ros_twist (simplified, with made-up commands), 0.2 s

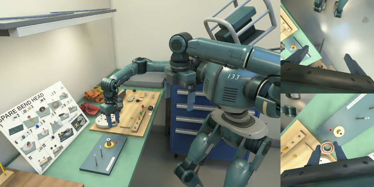R 553 -265 111, -1 1 -100, 95 30 0, 39. L 414 46 328, 0 0 -100, 0 100 0, 110. Base. Camera 853 519 662, -46 -78 -43, -85 52 -4

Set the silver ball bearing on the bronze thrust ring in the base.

right_twist: {linear: {x: 0.158, y: 0.103, z: -0.051}, angular: {x: -0.03, y: -0.01, z: 0.02}}
right_gripper: {position: 0.030}
left_twist: {linear: {x: 0.000, y: 0.000, z: 0.000}, angular: {x: 0.00, y: 0.00, z: 0.00}}
left_gripper: {position: 0.110}
cmd_vel: {linear: {x: 0.000, y: 0.000}, angular: {z: 0.00}}
